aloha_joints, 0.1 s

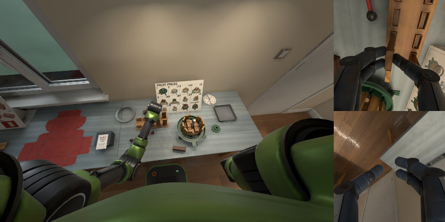R joints 78 13 117 -25 -95 -135, 150 -701 313, 14 -11 -98, 64 77 0, 19, tips 0 -19 145, 12 18 146, -12 18 146. L joints -26 8 94 -15 -72 -152, 518 27 142, -10 0 -99, 99 1 -10, 6, tips 0 12 145, 12 -11 146, -12 -12 146. Torso joints 740. Base. Head -6 59. Camera 100 -9 950, 51 -5 -86, -10 -99 0
[-0.459, 0.146, 1.639, -0.270, -1.252, -2.652, 0.05, 0.000, 0.012, 0.145, 0.012, -0.011, 0.146, -0.012, -0.012, 0.146, 1.366, 0.225, 2.040, -0.436, -1.666, -2.350, 0.15, 0.000, -0.019, 0.145, 0.012, 0.018, 0.146, -0.012, 0.018, 0.146, 0.740, 0.000, 0.000, 0.000, -0.101, 1.029]

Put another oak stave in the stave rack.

[-0.460, 0.151, 1.615, -0.269, -1.241, -2.648, 0.00, 0.000, -0.008, 0.136, 0.012, 0.006, 0.138, -0.012, 0.004, 0.138, 1.366, 0.225, 2.040, -0.436, -1.666, -2.350, 0.15, 0.000, -0.018, 0.145, 0.012, 0.018, 0.146, -0.012, 0.017, 0.146, 0.740, 0.000, 0.000, 0.000, -0.101, 1.029]
